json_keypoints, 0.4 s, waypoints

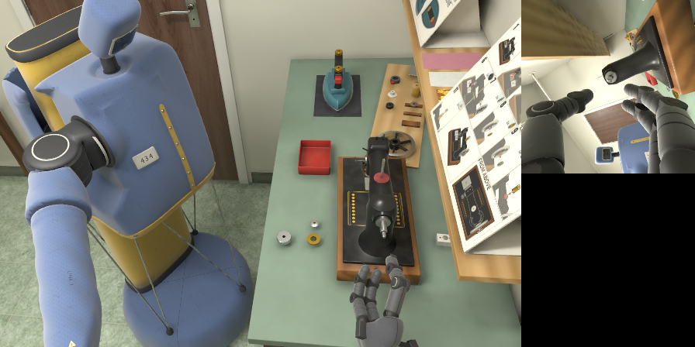R 818 20 962, -47 87 15, -50 -12 -86, 50, tips 0 -37 176, 15 36 178, -15 36 178. Base. Camera 1021 -506 1801, -50 51 -70, 77 63 -9
{"arm": {"points": [874.7, -84.1, 944.6, 835.8, 24.7, 992.4, 800.9, 16.1, 932.3], "thumb": [0.0, -36.8, 176.2], "index": [15.2, 35.7, 177.6], "middle": [-15.2, 35.7, 177.6]}, "base": [0.0, 0.0, 0.000]}

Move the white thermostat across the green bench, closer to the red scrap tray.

{"arm": {"points": [912.0, -42.9, 936.1, 858.8, 59.1, 985.3, 850.2, 63.9, 915.5], "thumb": [0.0, -37.1, 176.3], "index": [15.2, 36.0, 177.7], "middle": [-15.2, 36.0, 177.7]}, "base": [0.0, 0.0, 0.001]}
